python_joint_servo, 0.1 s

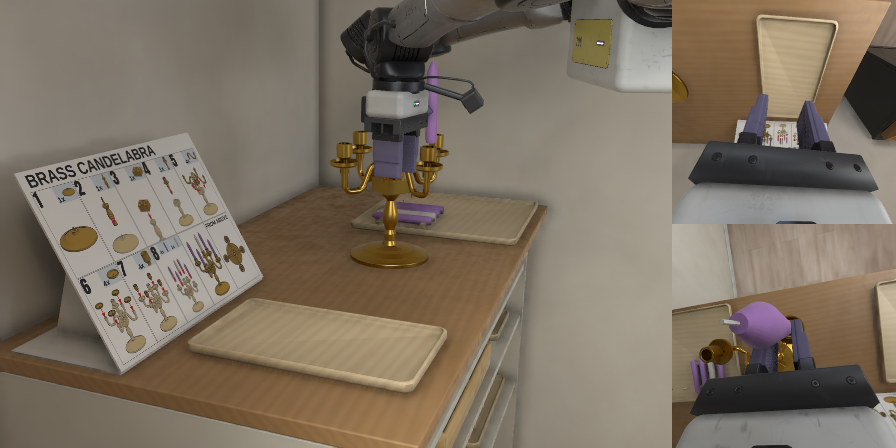R joints 71 43 -82 117 116 -91 -88, 341 -132 1164, -61 21 -76, 32 95 0, 20. L joints 94 54 -110 128 81 -75 -132, 400 227 1132, 1 0 -100, 44 90 0, 38. Torso joints 525. Base. Camera 431 1236 1321, 5 -96 -26, -100 -5 1
right.servo_j([1.247, 0.756, -1.430, 2.040, 2.029, -1.583, -1.538])
right.gripper.move(0.020)
left.servo_j([1.641, 0.947, -1.912, 2.230, 1.416, -1.317, -2.297])
left.gripper.move(0.038)
torso.move(0.525)
base.move(0.000, 0.000, 0.000)

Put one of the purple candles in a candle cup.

right.servo_j([1.244, 0.752, -1.431, 2.035, 2.025, -1.582, -1.540])
right.gripper.move(0.000)
